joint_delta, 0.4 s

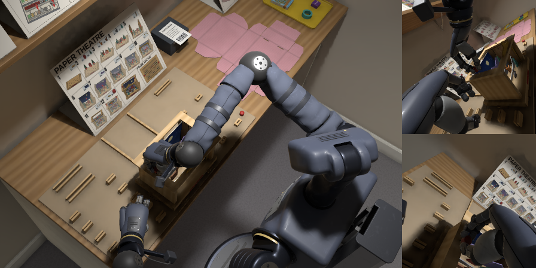R joints 111 1 -101 99 72 -82 101, 480 111 1016, 0 0 -100, 100 2 0, 8, tips 15 34 124, 24 55 125, 5 59 124, -10 43 56, -22 42 51. L joints 122 97 -124 130 119 -33 -38, 418 243 1013, 26 -36 -90, -53 72 -44, 31, tips 15 -23 124, 24 -70 125, 6 -69 125, -10 -40 66, -21 -39 60. Torso joints 662. Base. Camera 83 539 2194, 27 -45 -85, -80 -60 7

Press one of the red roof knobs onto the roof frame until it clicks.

R490510492523468514531492t501515495i498494498m500492496r500500501l501499501 L500499500500500500500501t500500500i500500500m500500500r500500500l500500500 B500500500
